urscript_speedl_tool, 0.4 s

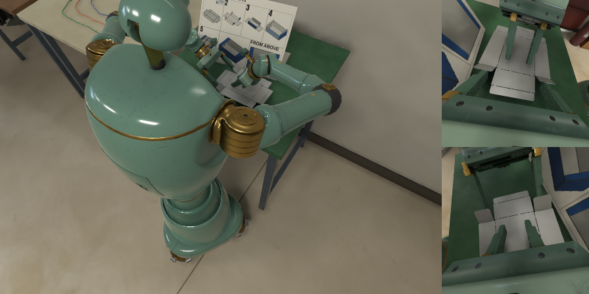R 19 896 847, -53 76 37, 57 0 82, 40. L -34 898 884, 67 59 -46, -57 -1 -82, 110. Base. Camera 942, -5 86 50, 100 6 0

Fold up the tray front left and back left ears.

speedl(in_tool([0.000, 0.000, 0.000, 0.00, 0.00, 0.00]), a=5) # right
rq_move(163) # right
speedl(in_tool([0.015, 0.000, 0.007, 0.00, 0.00, 0.00]), a=5) # left
rq_move(0) # left
set_base([0.000, 0.000, 0.000])
